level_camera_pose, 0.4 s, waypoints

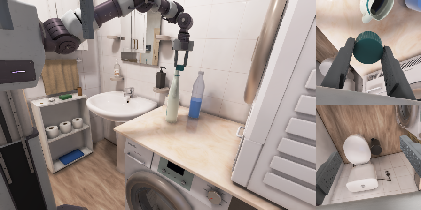R -171 -24 264, 0 100 0, 58 0 81, 104. L 132 77 845, 0 100 0, 98 0 19, 44. Camera 1332, 3 35 93, 100 -7 0
R457494316500600500558500581104 L533519461500600500598500519044

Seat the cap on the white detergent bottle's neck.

L530518475500600500594500533030
